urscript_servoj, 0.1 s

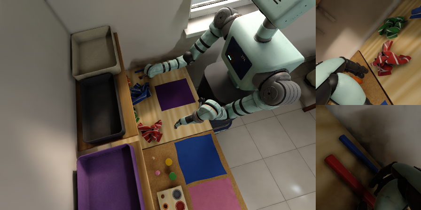R joints 37 4 3 68 12 -126 135, 527 -307 3, 0 0 -100, -1 -100 0, 16, tips 14 19 91, 14 60 91, 5 36 62. L joints 22 -7 5 134 50 -147 54, 421 203 183, 0 0 -100, -100 0 0, 81, tips 13 10 103, 18 -89 104, 3 -90 105. Torso joints 273. Base. Camera 568 387 955, -4 -40 -92, -96 25 -7
servoj([0.6456, 0.0766, 0.0457, 1.1919, 0.2069, -2.2059, 2.3611]) # right
rq_move(203) # right
set_thumb([0.014, 0.019, 0.091]) # right
set_index([0.014, 0.060, 0.091]) # right
set_middle([0.005, 0.036, 0.062]) # right
servoj([0.3894, -0.1298, 0.0888, 2.3465, 0.8733, -2.5630, 0.9397]) # left
rq_move(0) # left
set_thumb([0.013, 0.010, 0.103]) # left
set_index([0.018, -0.089, 0.104]) # left
set_middle([0.003, -0.090, 0.105]) # left
set_torso([0.273])
set_base([0.000, 0.000, 0.0000])

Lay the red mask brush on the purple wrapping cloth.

servoj([0.6434, 0.0810, 0.0382, 1.1754, 0.2032, -2.1821, 2.3617]) # right
rq_move(204) # right
